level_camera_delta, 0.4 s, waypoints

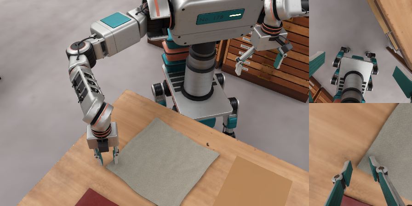R -166 975 598, 0 100 0, 99 -1 14, 40. L 386 778 863, 0 100 0, -97 0 -24, 144. Camera 1009, 0 74 67, 100 0 0

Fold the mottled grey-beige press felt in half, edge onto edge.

R501510489500500500500 L500500500
